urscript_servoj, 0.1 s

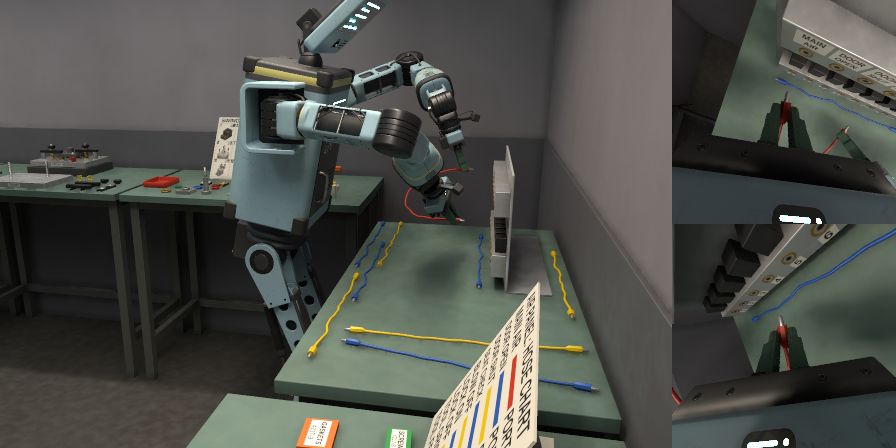R joints 100 26 -117 112 -145 40 -46, 455 5 116, 45 49 -75, -15 -78 -60, 13. L joints 126 38 -120 115 -99 68 -93, 474 185 237, 35 7 -94, 16 -99 -1, 12. Torso joints 504. Base. Camera 494 -1781 577, -21 94 -26, 98 21 -1
servoj([1.7376, 0.4481, -2.0339, 1.9497, -2.5296, 0.7061, -0.7985]) # right
rq_move(226) # right
servoj([2.2055, 0.6546, -2.0945, 2.0123, -1.7304, 1.1836, -1.6204]) # left
rq_move(226) # left
set_torso([0.504])
set_base([0.000, 0.000, 0.0000])

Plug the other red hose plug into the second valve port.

servoj([1.6406, 0.4203, -1.9927, 1.7833, -2.5800, 0.4163, -0.9003]) # right
rq_move(254) # right
servoj([2.1839, 0.6743, -2.0845, 1.9581, -1.7160, 1.1282, -1.8365]) # left
rq_move(254) # left
